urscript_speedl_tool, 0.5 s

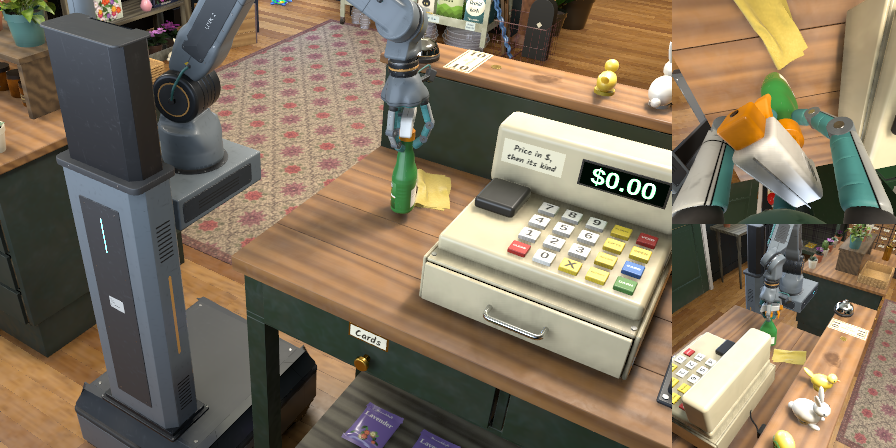R 164 650 1306, 12 99 -3, 31 -7 -95, 21, tips 0 -18 147, 16 10 146, -17 11 147. Camera 826, 1 55 84, 100 -3 0

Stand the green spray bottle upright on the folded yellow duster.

speedl(in_tool([0.163, -0.087, 0.012, 0.01, 0.00, -0.08]), a=5)
rq_move(243)
set_thumb([0.000, 0.000, 0.000])
set_index([0.000, 0.000, 0.000])
set_middle([0.000, -0.002, -0.002])
